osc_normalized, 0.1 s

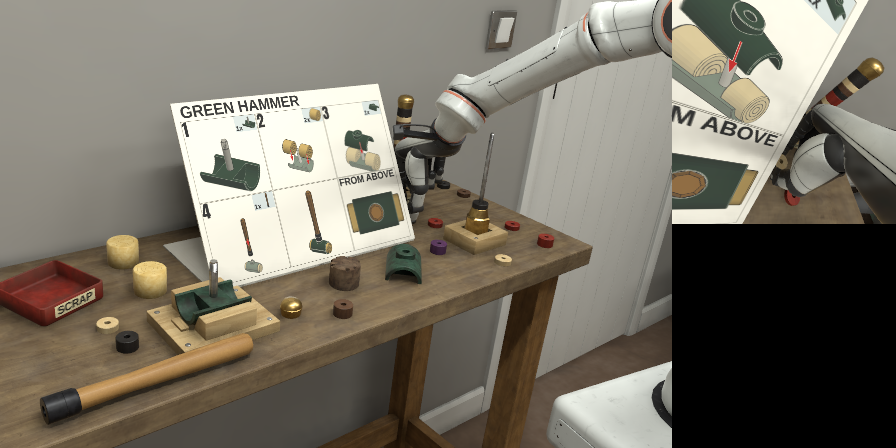R 721 85 23, 4 -1 -100, 98 -20 4, 13, tips 21 42 177, 22 91 179, 9 62 105, -14 57 94, -31 56 85. Base. Camera -366 848 561, 80 -44 -41, -45 -89 7

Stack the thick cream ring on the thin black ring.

[0.000, 0.000, 0.000, 0.000, 0.000, 0.000, 1.00, 0.000, 0.014, 0.000, 0.001, -0.014, 0.000, 0.000, 0.000, 0.000, 0.000, 0.000, 0.000, 0.000, 0.000, 0.000, 0.000, 0.000, 0.000]
